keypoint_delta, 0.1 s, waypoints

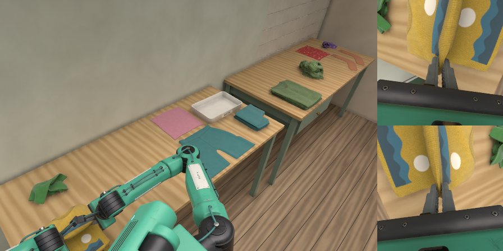R -312 999 619, -47 86 22, -60 -49 63, 8. L -418 1002 526, -21 86 47, 61 49 -62, 7. Base. Camera 1946, 4 62 78, 100 -6 0

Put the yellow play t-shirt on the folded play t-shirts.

R514522486504504495498500501 L513524486498499501504503495 B500501500
